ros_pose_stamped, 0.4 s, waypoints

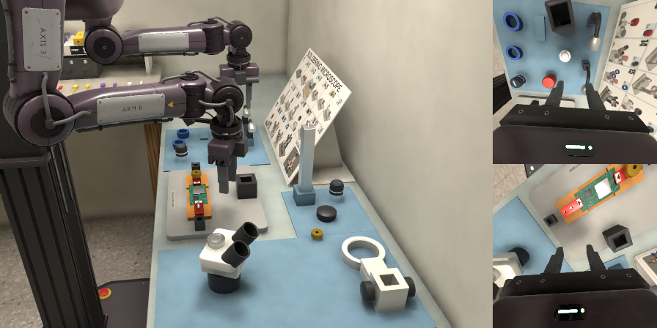R 332 -92 114, 0 0 -100, 41 91 0, 44. L 401 291 147, 0 0 -100, 100 2 0, 43. Base. Camera 269 -968 655, 10 86 -49, 99 -12 -1
right_pose: {position: {x: 0.3320, y: -0.0919, z: 0.1144}, orientation: {x: 0.211, y: 0.977, z: -0.001, w: 0.000}}
right_gripper: {position: 0.0445}
left_pose: {position: {x: 0.4013, y: 0.2910, z: 0.1468}, orientation: {x: -0.700, y: -0.714, z: 0.000, w: 0.000}}
left_gripper: {position: 0.0432}
base: {forward: 0.0000, left: 0.0000, turn_left: 0.000}

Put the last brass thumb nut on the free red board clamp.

right_pose: {position: {x: 0.3713, y: -0.1408, z: 0.1118}, orientation: {x: 0.385, y: 0.923, z: 0.002, w: 0.001}}
left_pose: {position: {x: 0.3353, y: 0.2373, z: 0.1409}, orientation: {x: -0.664, y: -0.748, z: -0.001, w: 0.000}}
left_gripper: {position: 0.0382}
base: {forward: -0.0001, left: 0.0001, turn_left: 0.000}
